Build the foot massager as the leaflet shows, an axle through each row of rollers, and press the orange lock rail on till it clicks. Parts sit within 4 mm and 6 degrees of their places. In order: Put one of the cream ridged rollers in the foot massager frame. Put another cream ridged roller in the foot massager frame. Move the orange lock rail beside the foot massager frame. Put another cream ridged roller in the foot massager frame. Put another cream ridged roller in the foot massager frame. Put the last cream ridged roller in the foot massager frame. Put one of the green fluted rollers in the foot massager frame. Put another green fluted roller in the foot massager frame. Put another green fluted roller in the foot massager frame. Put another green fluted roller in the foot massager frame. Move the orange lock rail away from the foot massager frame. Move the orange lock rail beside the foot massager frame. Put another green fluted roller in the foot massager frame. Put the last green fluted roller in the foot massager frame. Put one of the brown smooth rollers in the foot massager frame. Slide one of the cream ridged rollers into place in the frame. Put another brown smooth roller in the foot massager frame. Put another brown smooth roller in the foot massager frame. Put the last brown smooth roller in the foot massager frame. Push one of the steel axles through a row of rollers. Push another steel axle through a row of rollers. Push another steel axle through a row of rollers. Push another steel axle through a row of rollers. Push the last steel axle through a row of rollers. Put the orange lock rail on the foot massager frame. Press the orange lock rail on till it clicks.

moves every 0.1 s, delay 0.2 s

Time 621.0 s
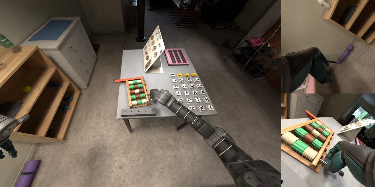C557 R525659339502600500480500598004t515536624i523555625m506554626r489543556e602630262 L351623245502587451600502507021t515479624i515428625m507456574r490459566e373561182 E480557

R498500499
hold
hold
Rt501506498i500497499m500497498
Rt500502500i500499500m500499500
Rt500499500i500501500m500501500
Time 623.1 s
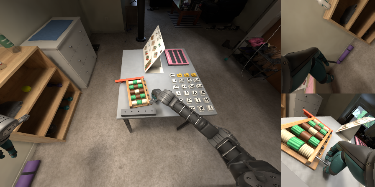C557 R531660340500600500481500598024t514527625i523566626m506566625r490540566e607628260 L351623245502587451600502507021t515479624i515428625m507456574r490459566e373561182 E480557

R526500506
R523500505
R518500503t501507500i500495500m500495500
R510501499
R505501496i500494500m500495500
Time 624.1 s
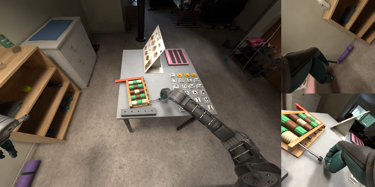C557 R547660341500600500481500598009t516536624i523560625m506560625r490540565e618623255 L351623245502587451600502507021t515479624i515428625m507456574r490459566e373561182 E480557

Rt500504500i500496500
Ri500497501m500496501
Rt500503500i500496500m500496500
Rt500503500i500495500m500495500
Rt500499500i500498500m500499500
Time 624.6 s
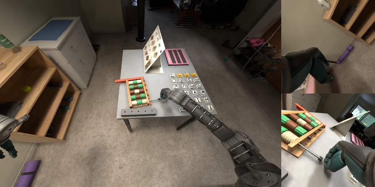C557 R547660341500600500481500598002t515539624i523556625m506556625r490540566e618623255 L351623245502587451600502507021t515479624i515428625m507456574r490459566e373561182 E480557

Rt500504499i500497499m500498499r500500499
Rt501509497i499495498m500496498r500500497
Rt501512496i499494497m499494497
Ri499495498r500500497
Rr500500497
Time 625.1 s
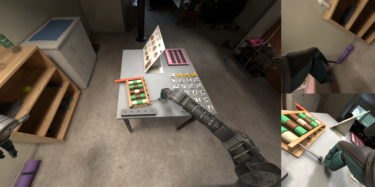C557 R547660341500600500481500598000t515542624i524551625m506552625r490540565e618623255 L351623245502587451600502507021t515479624i515428625m507456574r490459566e373561182 E480557

R498500499
R496500498r500500497
R494500498r500501497
R494499499
R494499499r500501497
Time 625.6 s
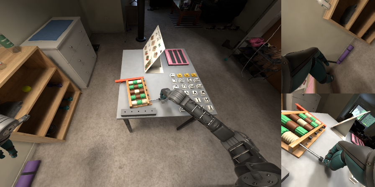C557 R546660341500600500481500598000t515544623i524551625m505551624r490540560e617623255 L351623245502587451600502507021t515479624i515428625m507456574r490459566e373561182 E480557

R494500499r500501498
R494501498r500501498
R494501498r500501499
R494500499r500501499
R493500499
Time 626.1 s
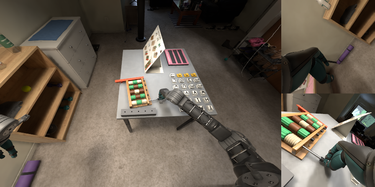C557 R543660340500600500481500598000t515544623i524551625m505551624r490542557e616624256 L351623245502587451600502507021t515479624i515428625m507456574r490459566e373561182 E480557

R494500499
R494500499
R494500499
R494500499
R494500499
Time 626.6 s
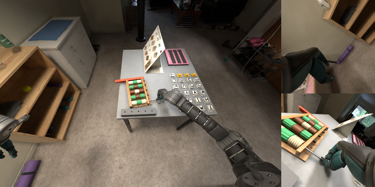C557 R540660340500600500481500598000t515544623i524551625m505551624r490543556e613626257 L351623245502587451600502507021t515479624i515428625m507456574r490459566e373561182 E480557

R495500499t501508497
R495500499m500498499
R494500499
R493500499
R493500499
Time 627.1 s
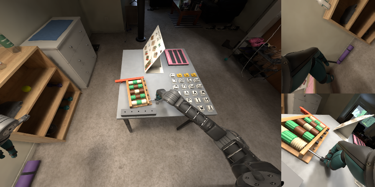C557 R537660339500600500481500598000t515546622i524550625m505549623r490543556e612626257 L351623245502587451600502507021t515479624i515428625m507456574r490459566e373561182 E480557

R494500499
R494500499
R494500499
R494500499
R494500499
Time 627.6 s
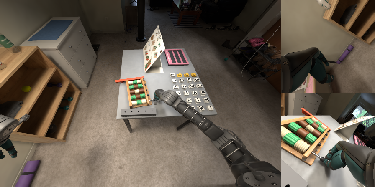C557 R534660339500600500481500598000t515546622i524550625m505550623r490543556e609628258 L351623245502587451600502507021t515479624i515428625m507456574r490459566e373561182 E480557

R494500498
R493500498
R493499498
R494499499
R495500499
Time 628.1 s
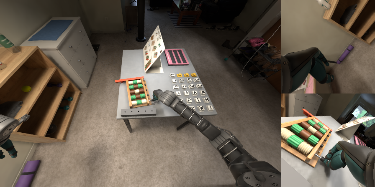C558 R530666341500600500482500598000t515546622i524550625m505550623r490543556e605635262 L349629249501587451600502506021t515479624i515428625m507456574r490459566e371567186 E480557

R495500499
R494500498
R494500498
R494501499
R494501499
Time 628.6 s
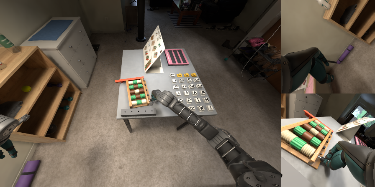C557 R528660337500600500481500598000t515546622i524550625m505550623r490543556e605629259 L351623245502587451600502507021t515479624i515428625m507456574r490459566e373561182 E480557

R494500499
R494500499
R494500499
R496500500
R498500500
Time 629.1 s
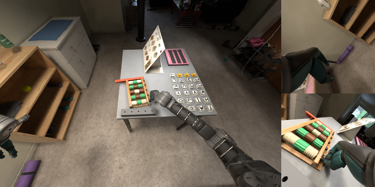C557 R525660337500600500481500598000t515548622i524549624m505549623r490543556e603630260 L351623245502587451600502507021t515479624i515428625m507456574r490459566e373561182 E480557

hold
hold
R506496501t501502500i499498500m500499500
R514491503t501503499
R521481505t501500500i499500500m500501500r500499502
R524472504t500493501i500505500m501505501r500499505e519487505
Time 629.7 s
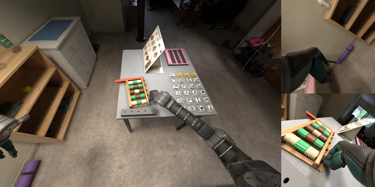C557 R525659337500600500481500598000t515548622i523549625m505549623r490543556e602630260 L351623245502587451600502507021t515479624i515428625m507456574r490459566e373561182 E480557

R526464500t500485502i502511500m501512501r500498509
R528459495t500489502i501508501m501508502r500498508
R529458489t500486501i500512500m500511501r500499505
R528460485t500494500i499506500m500505500r500500502
R526463484t500491500i500509500m500509500r500500501
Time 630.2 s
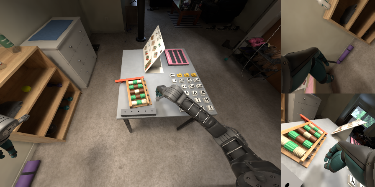C557 R539642337500600500481500598008t515535624i524559626m506559625r490540565e615622261 L351623245502587451600502507021t515479624i515428625m507456574r490459566e373561181 E480557

R523467485t500496500i500504500m500504500
R517474489t500494500i500505500m500506500
R512482493m500503500
R507490497
hold
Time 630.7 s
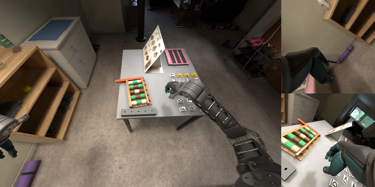C557 R550627330500600500481500598026t515526624i524568625m506568625r490540566e623617259 L351623245502587451600502507021t515479624i515428625m507456574r490459566e373561181 E480557

hold
hold
B500500498
B500500491
B500500480
B500500469
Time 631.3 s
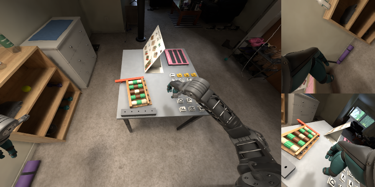C557 R552624329500600500481500598031t515524624i524570625m506570625r490540566e624616258 L351623245502587451600502507021t515479624i515428625m507456574r490459566e373561182 E480557

B500500458
B500500449
B500500440
B500500433
B500500427
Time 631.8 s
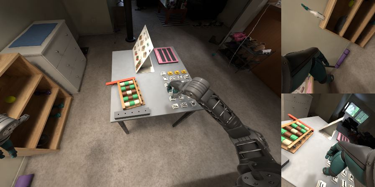C557 R552629330500600500484500599031t515524624i524570625m506570625r490540566e622621257 L349628251500587451600502504021t515479624i515428625m507456574r490459566e370566187 E480557

B500500422
B500500418
B500500415
B500500414
B500500415
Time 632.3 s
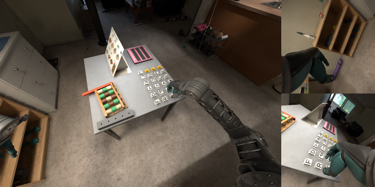C557 R553626330500600500483500599031t515524624i524570625m506570625r490540566e624618258 L351625251501587450600502505021t515479624i515428625m507456574r490459566e371563187 E480557

B500500418
B500500422
B500500427
B500500433
B500500440
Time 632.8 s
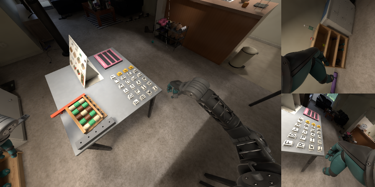C558 R555630330500600500484500599031t515524624i524570625m506570625r490540566e625622258 L352629252500587450600502504021t515479624i515428625m507456574r490459566e372567188 E480557

B500500448
B500500458
B500500468
B500500479
B500500490
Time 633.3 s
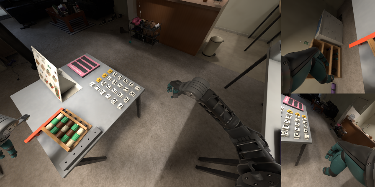C557 R551626333500600500484500599031t515524624i524570625m506570625r490540566e622617259 L348625255500587450600502504021t515479624i515428625m507456574r490459566e368562192 E480557

hold
hold
hold
hold
hold
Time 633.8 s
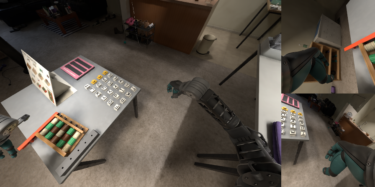C557 R549628331500600500481500598031t515524624i524570625m506570625r490540566e621619261 L349627248502587451600502507021t515479624i515428625m507456574r490459566e370564184 E480557

E512500
E536500
E570500
E604500
E631500
E648500
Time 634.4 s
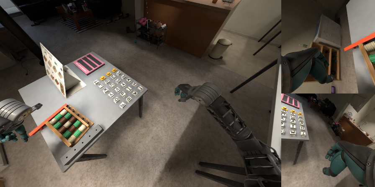C557 R558626328500600500492500600031t515524624i524570625m506570625r490540566e622617249 L350625267496587451600502495021t515479624i515428625m507456574r490459566e364562202 E489557

E652500
E643500
E623500
E591500
E555500
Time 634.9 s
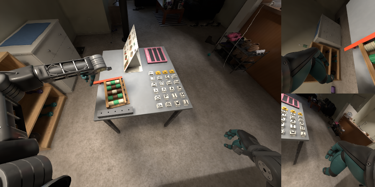C558 R609630262500600500560500580031t515524624i524570625m506570625r490540566e605622161 L411629354465587466572502431021t515479624i515428625m507456574r490459566e379567295 E531557

hold
hold
hold
hold
hold
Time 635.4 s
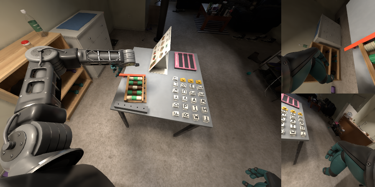C558 R612629226500600500582500558031t515524624i524570625m506570625r490540566e578621131 L453628374456587478547502412021t515479624i515428625m507456574r490459566e404566328 E546557

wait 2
Lt500504501i501494501m499500505
Lt500515502i503482502m499498523
Lt500526501i505476501m498468546
Lt501528498i507473498m500442544
Lt501520497i506482497m500447527
Lm502467505
Lt500504499m501486499
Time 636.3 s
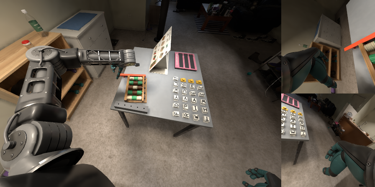C558 R612629226500600500582500558031t515524624i524570625m506570625r490540566e578621131 L453628374456587478547502412071t515502626i520403627m504430620r490459566e404566328 E546557

hold
L501501501t500499500i500501500m501500500
L504503505499502497500t500494502i500503501m500505501r500500499
L509505510499505494500t500495501i500505501m500506500r500501500
L514509517498508491500t500493501i500507501m500505500
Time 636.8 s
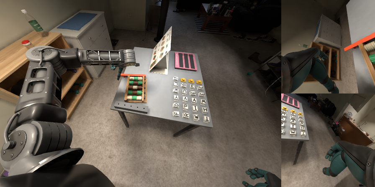C558 R612629226500600500582500558031t515524624i524570625m506570625r490540566e578621131 L454629375456587478547502412096t515511623i523395624m506396625r490459566e405566329 E546557

L518513522498510489500t500488500i500513500m500511500r500500501
L520515525498511487500t500495500i500504500m500501500
L521515526498512485500t500495501i500501500m500503500r500499499
L521515526497512485500t499496500i500505500m500506500r500500499
L521515526497513485500t499489500i500511500m500512500
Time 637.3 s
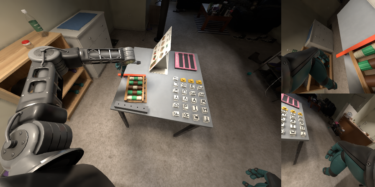C558 R612629226500600500582500558031t515524624i524570625m506570625r490540566e578621131 L461634383467592480534492406077t516499625i523407625m506406625r490460566e406567329 E546557

L521516527498513485500t500492499i500511500m500512500r500500501
L520518528498512485500t500491500i500511500m500512500e507502502
L518521526498511486500t500491500i500511500m500512500
L516524523499509488500t500490500i500511500m500512500
L512527518499506492500t500491500i500506500m500505500
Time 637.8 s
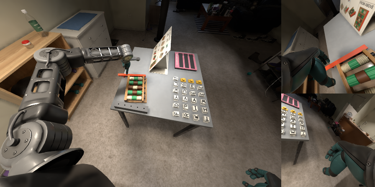C558 R612629226500600500582500558031t515524624i524570625m506570625r490540566e578621131 L472642397487597480510481402057t515490624i523418626m506418625r490460566e409569330 E546557

L508526514500504494500t500492500i500506500m500505500
L506523511500503496500t500498499i500503499m500503499r500500499
L504518508500502497500t501494499i500506499m500506499r500500497
L502510504t500498500i500502500m500501500r500500499
Lt500493499i500503500m500502500r500500499
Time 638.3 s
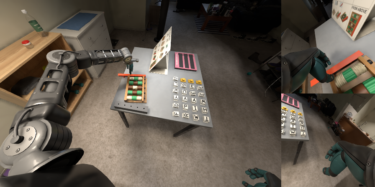C557 R612630228500600500582500557031t515524624i524570625m506570625r490540566e576622133 L480656409498598479495479402032t515477625i523430625m506430625r490459566e416574336 E546557

Lt500499500i501500500m500499500r500500501
Lt500501500i500499500m500499500r500500501
L498500500t500504501i500497501m500497501
L492500500502500500500i500498500
L485500500505500500500t500503500i500497500m500497500
